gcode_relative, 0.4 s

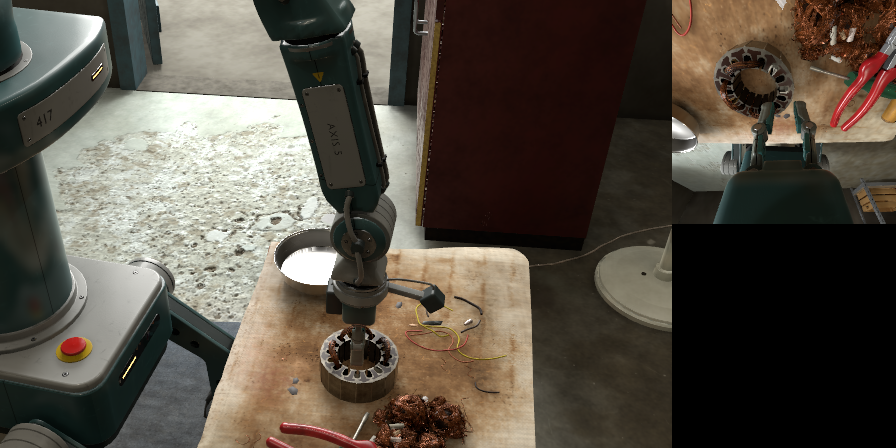R 506 2 491, 0 0 -100, 13 -99 0, 22. Camera 632 -739 1233, -17 79 -58, 97 22 2

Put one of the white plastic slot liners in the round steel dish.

G91 G1 X0.0 Y0.8 Z-2.0
